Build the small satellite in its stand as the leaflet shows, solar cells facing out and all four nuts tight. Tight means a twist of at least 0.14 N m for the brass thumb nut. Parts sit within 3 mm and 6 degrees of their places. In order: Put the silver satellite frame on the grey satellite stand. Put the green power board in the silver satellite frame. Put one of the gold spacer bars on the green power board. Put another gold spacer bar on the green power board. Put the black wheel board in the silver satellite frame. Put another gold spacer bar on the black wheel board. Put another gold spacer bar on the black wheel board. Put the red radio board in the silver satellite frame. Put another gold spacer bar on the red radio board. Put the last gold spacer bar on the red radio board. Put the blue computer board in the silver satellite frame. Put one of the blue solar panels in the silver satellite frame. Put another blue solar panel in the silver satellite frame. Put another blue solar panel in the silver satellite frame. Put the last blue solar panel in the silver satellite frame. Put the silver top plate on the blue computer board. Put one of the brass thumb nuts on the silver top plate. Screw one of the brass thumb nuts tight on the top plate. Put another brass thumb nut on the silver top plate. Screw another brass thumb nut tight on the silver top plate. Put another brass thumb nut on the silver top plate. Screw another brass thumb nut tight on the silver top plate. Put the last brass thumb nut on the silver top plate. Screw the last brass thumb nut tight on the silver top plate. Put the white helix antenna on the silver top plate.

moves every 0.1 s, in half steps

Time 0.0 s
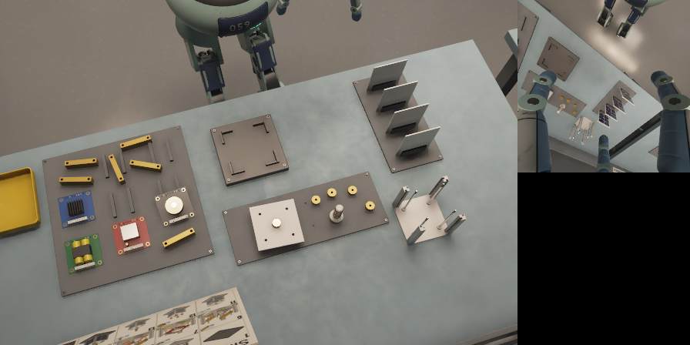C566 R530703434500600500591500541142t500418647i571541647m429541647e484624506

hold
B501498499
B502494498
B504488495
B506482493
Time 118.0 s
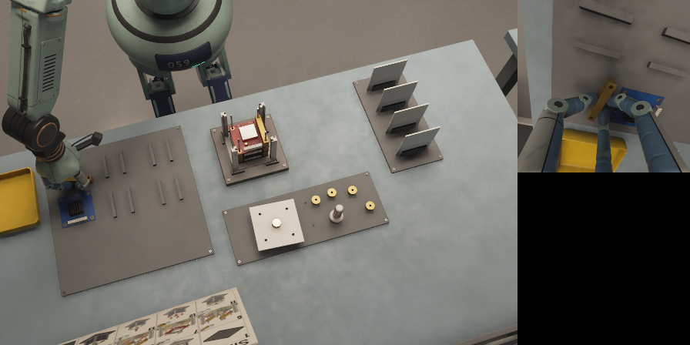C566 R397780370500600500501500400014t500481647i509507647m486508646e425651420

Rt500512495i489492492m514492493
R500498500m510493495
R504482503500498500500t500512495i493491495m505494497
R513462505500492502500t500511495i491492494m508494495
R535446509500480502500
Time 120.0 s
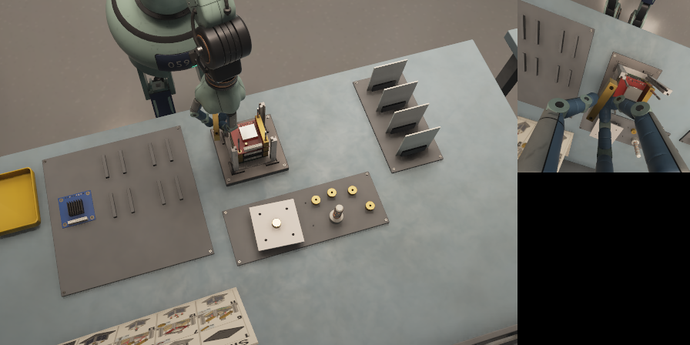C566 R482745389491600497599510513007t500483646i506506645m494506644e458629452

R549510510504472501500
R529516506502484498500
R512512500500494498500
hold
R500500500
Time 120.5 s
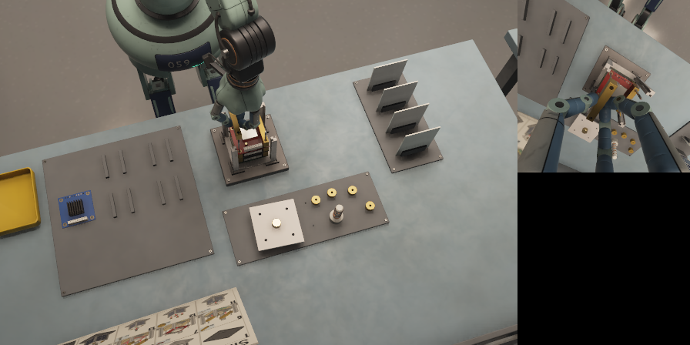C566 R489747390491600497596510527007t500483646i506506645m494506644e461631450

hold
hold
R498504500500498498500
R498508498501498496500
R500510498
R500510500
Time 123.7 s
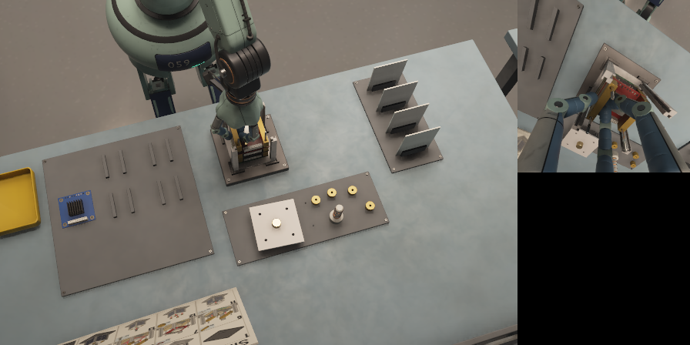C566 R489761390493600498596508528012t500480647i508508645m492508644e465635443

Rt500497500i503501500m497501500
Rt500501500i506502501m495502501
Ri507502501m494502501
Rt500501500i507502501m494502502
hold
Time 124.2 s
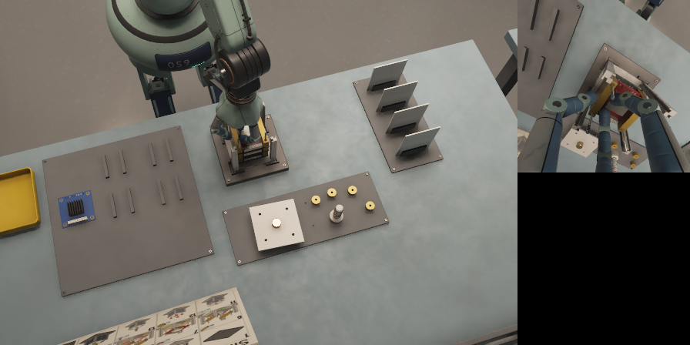C566 R489761390492600498596508528022t500480647i515510646m485510645e465635443

Rm497500501
hold
hold
R500480498
R498458498
R493438496
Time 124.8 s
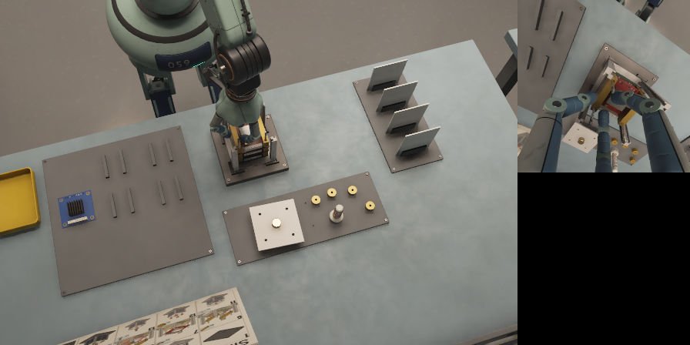C566 R489756389492600498596508528025t500479647i518511646m482510646e463633445

R485432493500504498500
R472446488498514498500
R452468484498524500500
R430496475500536498500
R411518467498546498500
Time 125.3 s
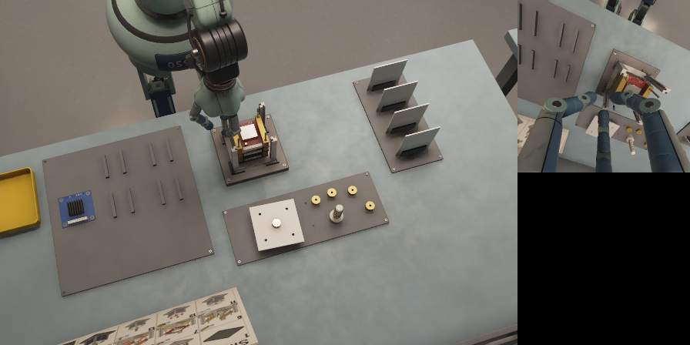C566 R478745386494600498599506511025t500479647i518511646m482510646e457630451

R394530460498552498500
R387534456498556498500
R389538456498556498500
R387540454496556499500
R387540456498556500500
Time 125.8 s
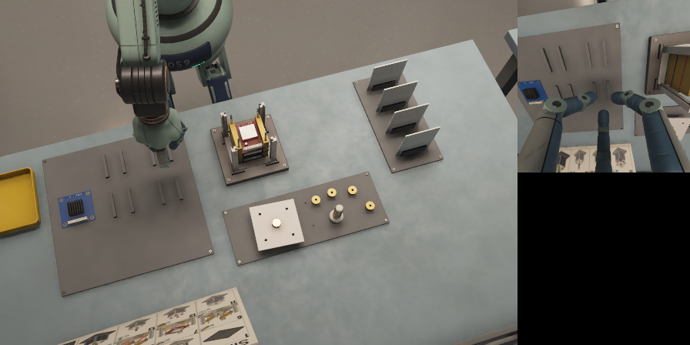C566 R448755374497600499592502460025t500479647i518511646m482510646e450634440

R386540458498558500500
R390540459498556500500
R394540458498554500500
R393540455498556500500
R399538456500552498500
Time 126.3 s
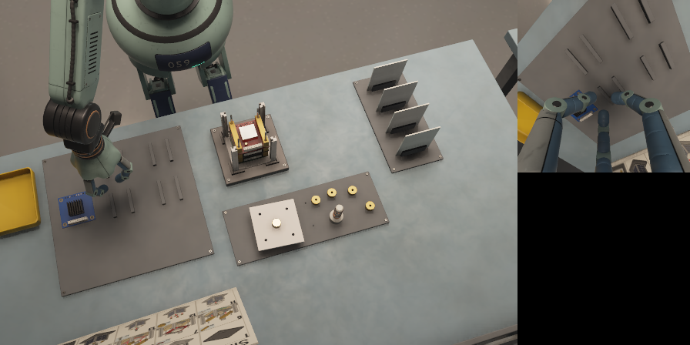C566 R417765363499600500558501418025t500479647i518511646m482510646e437644425

R411534465500546500500
R426530474498538500500
R447520481498528500500
R460514486500520502500
R479508492500510502500
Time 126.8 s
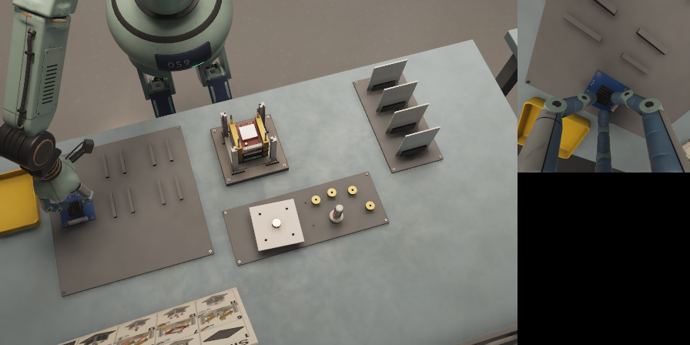C566 R399772356500600501529500404025t500479647i518511646m482510646e426654417

hold
hold
hold
R502504500t500488500i511505500m490506500
R502512502t500487500i512506500m489507500
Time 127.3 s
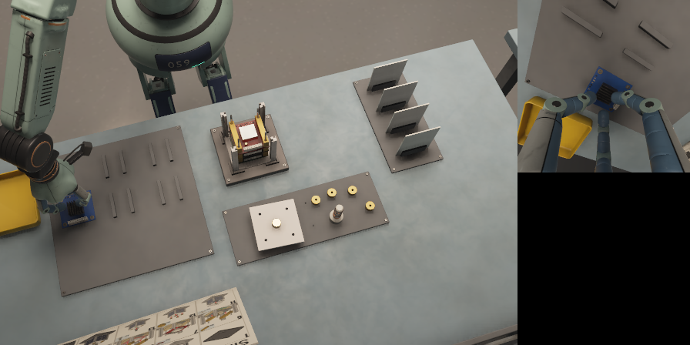C566 R398773356500600500528500404029t500477647i519512646m480511647e426654416

R502520502m490506500
R502526500498500500500
R500530500
R500528500
R500516500
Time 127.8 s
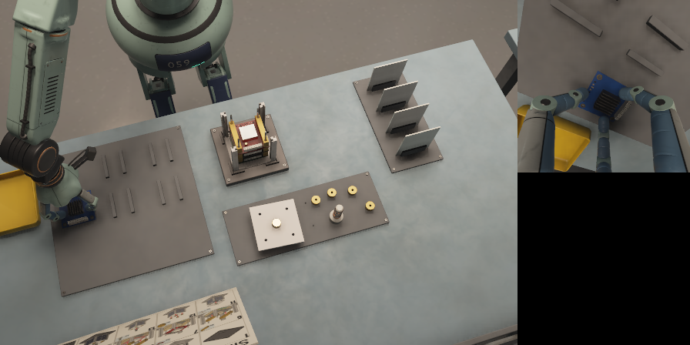C566 R398780356500600500528500404052t500466647i529517646m471517647e425657414

hold
hold
Rt500505500i496498500m504497500
R500502500
Rt500505500m504498500
Rt500505500i496498500m504498500
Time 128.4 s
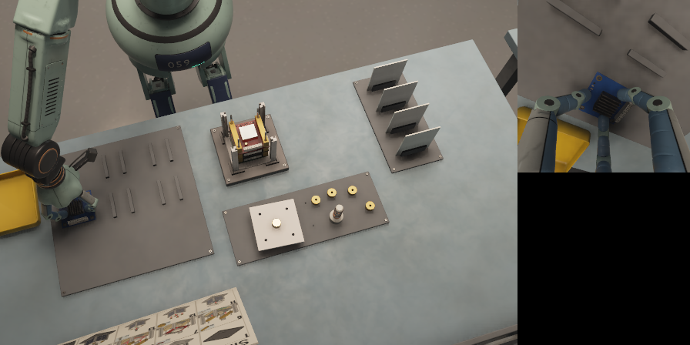C566 R398781356500600499528499404043t500471647i526515646m474515647e425658414

Rt500505500i496498500m504498500
Rt500505500i496498500m504498500
Rt500505500i496498500m504498500
Rt500505500i501500500m501500500
Rt500505500i501500500
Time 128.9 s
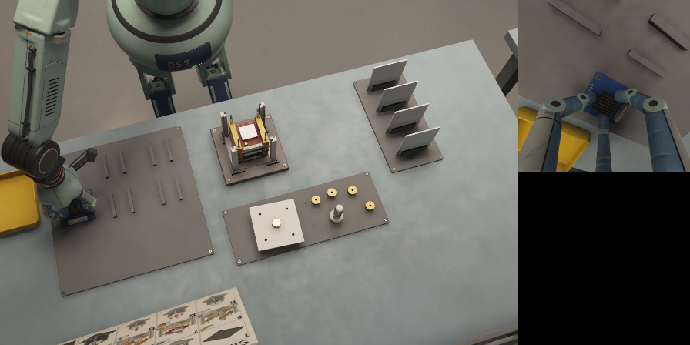C566 R398781356500600499528499404033t500479647i523513647m477513647e425658414

Rt500505500
Rt500505500
Rt500505500
Rt500504498i494497498m507496498
Rt500507495i487493495m513492494
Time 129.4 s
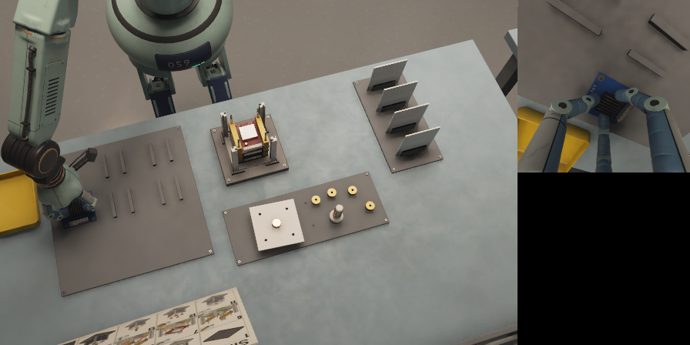C566 R398781356500600499528499404029t500486647i524513647m478513647e425658414

Rt500510493i482490492m518490491
Rt500510495i484492493m516491492
Rm516493493
Rt500509496
R500500498
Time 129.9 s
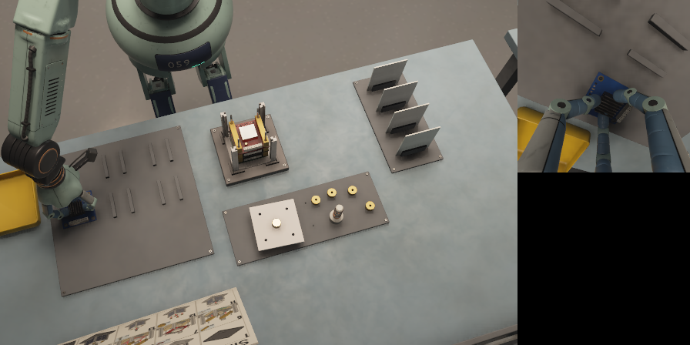C566 R398781356500600499528499404025t500487645i522511646m479511646e425658413

hold
hold
R505480503
R515456507
R538440514
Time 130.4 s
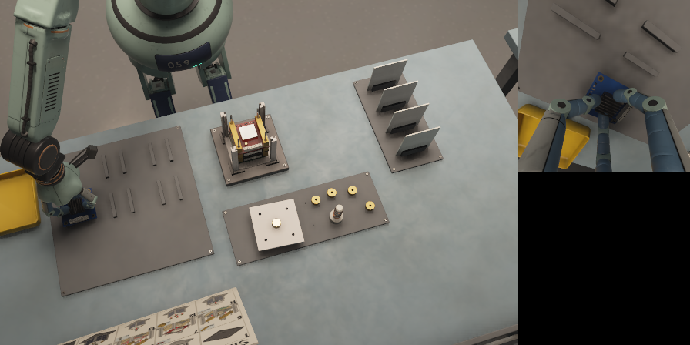C566 R400776357500600499528499404025t500487645i522511646m479511646e427655416

R565438524
R589444533
R604452542
R611454548
R614456550
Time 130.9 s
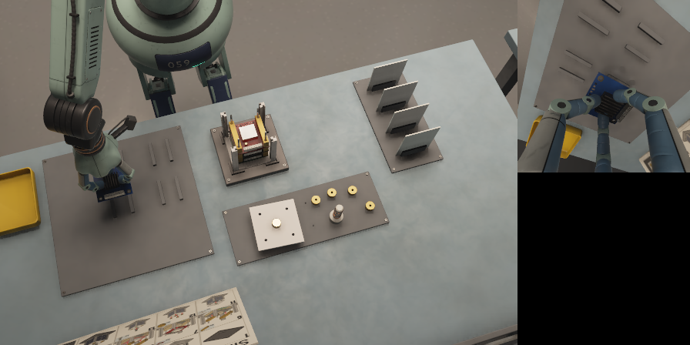C566 R425761366499600499528499404025t500487645i522511646m480511646e441640430

R613458548502500498500
R613460544
R616458542
R617456545
R617464545t500508497i484493493
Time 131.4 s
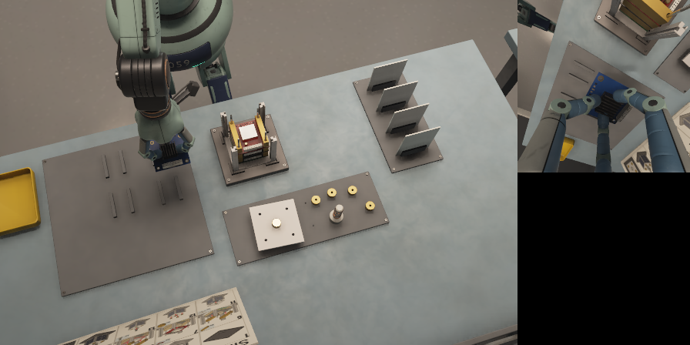C566 R456750378499600499528500404025t500487645i522511646m480511646e452631446

R615476544
R616488542
R616496541
R599498535
R580500529
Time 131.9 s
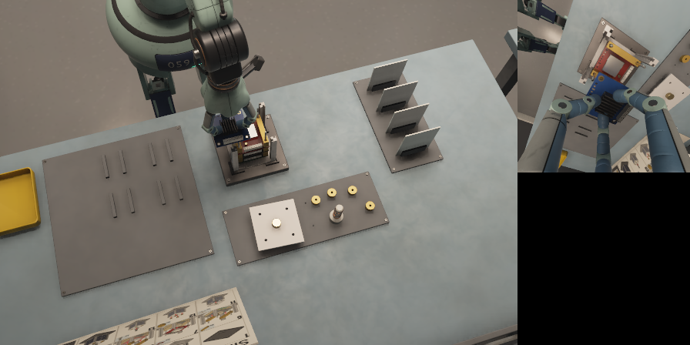C566 R486746389499600499528500404025t500487646i522511646m480511646e458630452

R553510519
R530520512
R513516507
hold
hold
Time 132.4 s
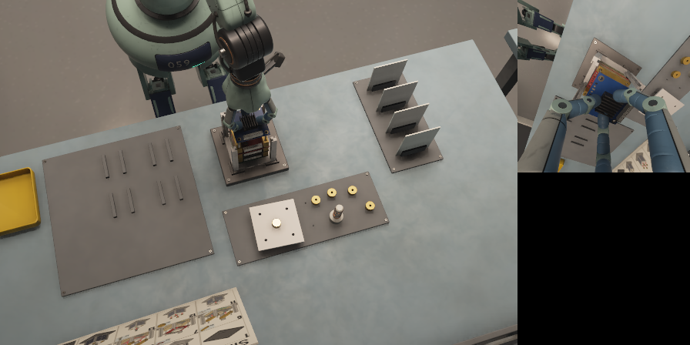C566 R494749393500600500528500404025t500487646i522511646m480511646e461631451

hold
R500498502t500507496i483493493m517494493
R499494506498502498500
R496494507496502497500
R497500505
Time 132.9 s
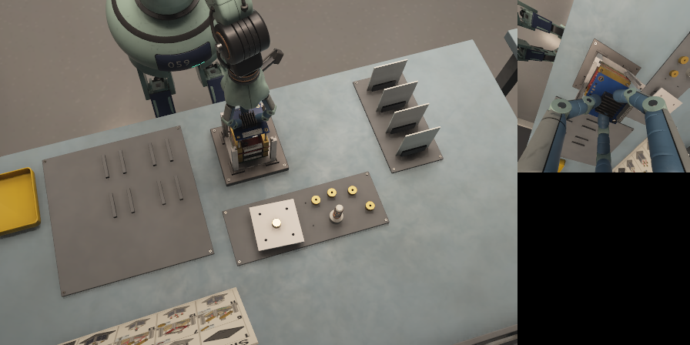C566 R494748394501600498527498404025t500487645i522511646m480511646e460630453

R500506502
R502510498
R502510498
R500510500
R500510502i482494492
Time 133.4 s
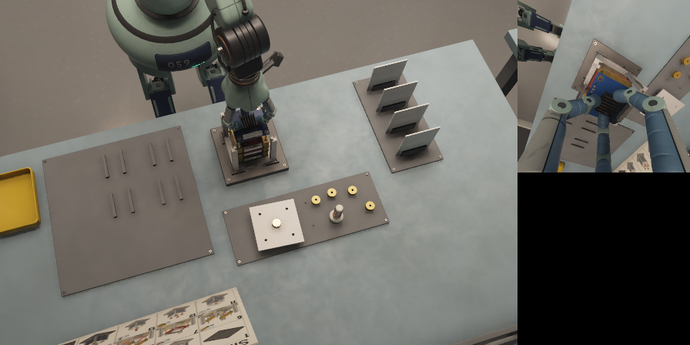C566 R494751394501600498527498404025t500487645i522511646m480511646e461630451

R500510502
R500510502
R502512502
R502512500
R500510500
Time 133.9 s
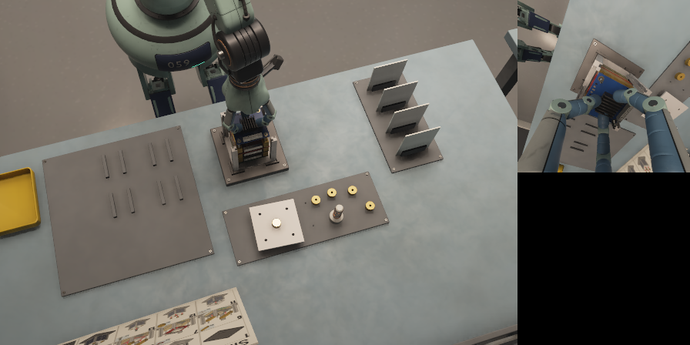C566 R494754394501600498527498404025t500487645i522512646m479511646e461631450

R500510500
R500512500
R500512500
R500512500
R500510500
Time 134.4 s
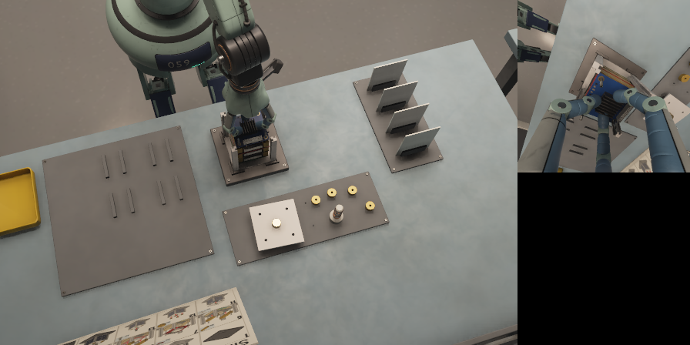C566 R494757394501600498527498404025t500487645i522512646m480511646e463632448

R500510500
hold
Rt500506497m518494492
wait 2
Rt500504498i487495495m513496495
R500500500t500501500i496499499m504499499
Rt500499500i501501500m499501500
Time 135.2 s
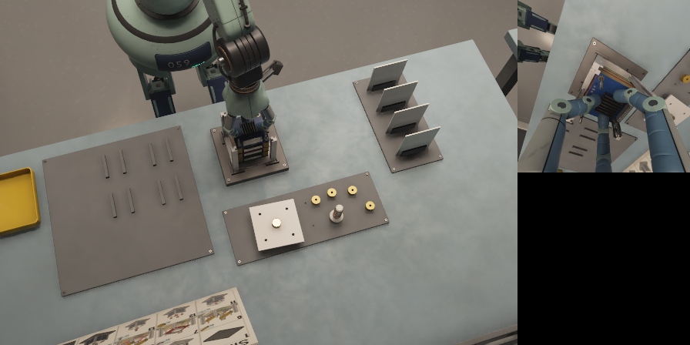C566 R494758394501600498527498404026t500486645i523512646m479512646e463632447

Rt500497500i503502500m497502500
Rt500493500i504503500m496503500
Rt500486501i506504500m494504500
Ri504503500m496502500
Ri499500500m500501500
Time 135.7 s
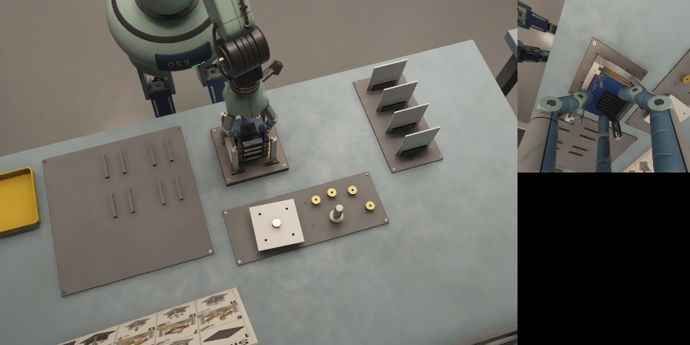C566 R494758394501600498527498404045t500473646i529516646m473515646e463632447

Ri497499500m502499500
hold
Rt500499500
hold
R498500500
hold
R500500500
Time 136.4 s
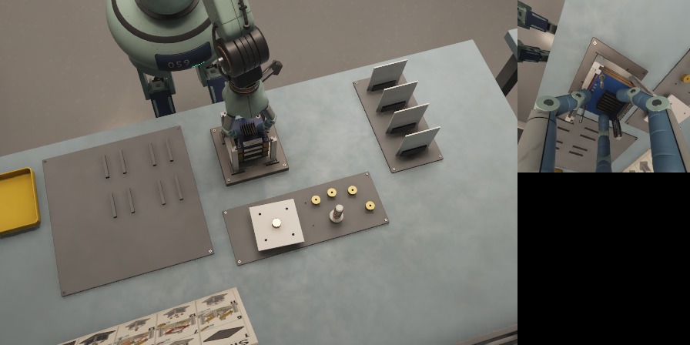C566 R494758394501600498527498404042t500471646i526515646m475515646e463632447

R500496500
R500478500
R502458500500498500500
R509450504500488500500
R525450507500476500500
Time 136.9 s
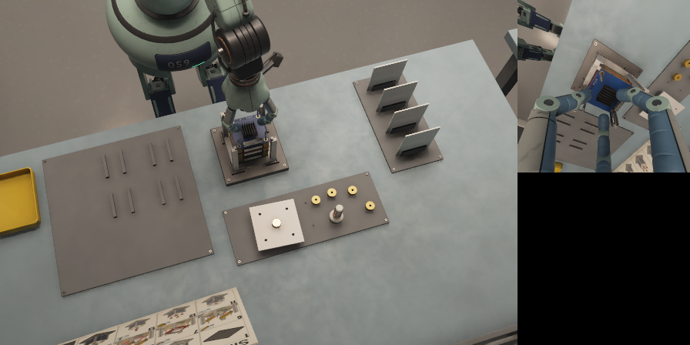C566 R495750394501600498530498405042t500471646i526515646m475514646e461630452

R547460512500456500500
R563476519500436502500
R577494524500422502500
R585508526502412502500
R590512527502406500500
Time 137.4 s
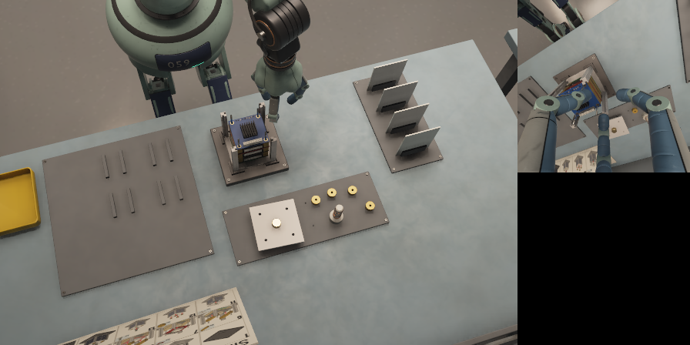C566 R513745399500600499581499441042t500471646i526515646m475514646e466631452

R590510527500408500500
R586508530500408500500
R581508531500408500500
R584508530500406500500
R588508529500406500500
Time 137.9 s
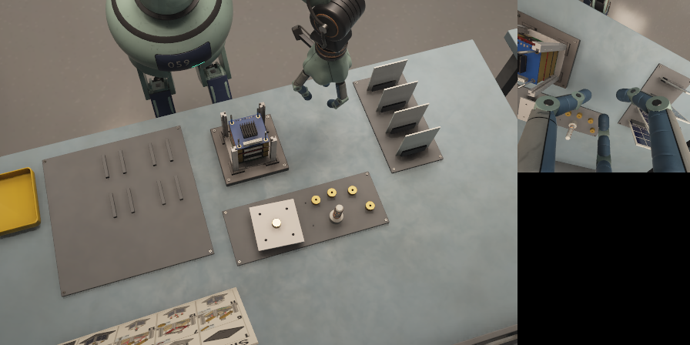C566 R537747407500600499597500526042t500471646i526515646m475514646e478636449

R590508529500408498500
R590508529502408498500
R588510529500406500500
R584510528500408500500
R585510524500410498500
